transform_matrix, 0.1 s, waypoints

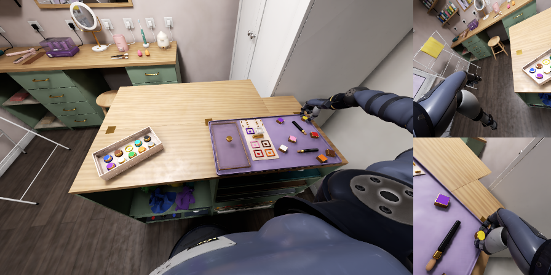R 429 -706 24, 0 0 -100, 100 -8 0, 11, tips 15 28 125, 15 65 126, 6 44 74, -10 40 66, -21 39 59. L 381 421 309, 0 0 -100, -97 -26 0, 96, tips 15 12 123, 21 -106 124, 4 -106 125, -13 -107 122, -28 -104 102. Camera 120 -28 532, 58 -23 -78, -37 -93 0
right matrix: 0.085 0.996 0.002 0.429 0.996 -0.085 -0.001 -0.706 -0.001 0.002 -1.000 0.024; gripper: 0.011; thumb: 0.015 0.028 0.125; index: 0.015 0.065 0.126; middle: 0.006 0.044 0.074; ring: -0.010 0.040 0.066; little: -0.021 0.039 0.059
left matrix: 0.260 -0.966 0.004 0.381 -0.966 -0.260 0.000 0.421 0.001 -0.004 -1.000 0.309; gripper: 0.096; thumb: 0.015 0.012 0.123; index: 0.021 -0.106 0.124; middle: 0.004 -0.106 0.125; ring: -0.013 -0.107 0.122; little: -0.028 -0.104 0.102

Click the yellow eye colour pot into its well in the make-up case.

right matrix: 0.085 0.996 0.002 0.429 0.996 -0.085 -0.001 -0.706 0.000 0.002 -1.000 0.026; gripper: 0.000; thumb: 0.016 0.040 0.122; index: 0.016 0.054 0.123; middle: 0.007 0.044 0.071; ring: -0.010 0.040 0.063; little: -0.020 0.040 0.057
left matrix: 0.252 -0.968 -0.001 0.380 -0.968 -0.252 0.001 0.421 -0.001 0.000 -1.000 0.309
